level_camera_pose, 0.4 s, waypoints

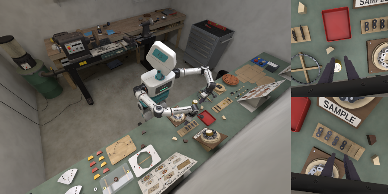R 399 1140 557, -1 100 0, -60 0 -80, 30. L 589 1088 772, -1 100 0, -84 0 -55, 32. Base. Camera 2095, -1 79 61, 100 1 0
R600785389499600500440500420030 L647772443499600500416500445032 B500500500

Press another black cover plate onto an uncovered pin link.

R603786384500600500421500438030 L647772443499600500416500446032
